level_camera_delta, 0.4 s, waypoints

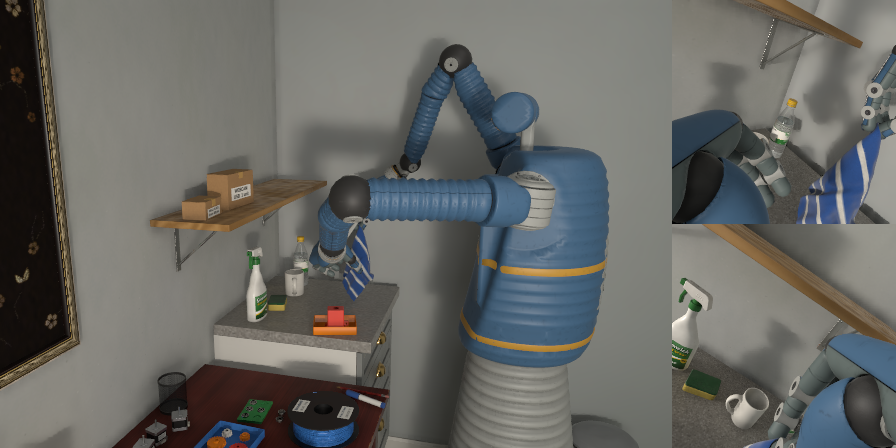R 96 457 2102, -16 99 5, -95 -17 27, 0, tips 27 67 196, 38 90 200, 7 85 198, -22 84 193. L 40 560 1886, 51 64 58, 73 4 -69, 72, tips 26 -26 198, 37 -124 199, 7 -124 200, -22 -125 194. Camera 1637, 0 21 98, 100 0 0

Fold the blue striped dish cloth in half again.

R485443502502499508500t502518493i498485495m501497499r500500500 L495497511515494483501t500500500m500500500r500500500
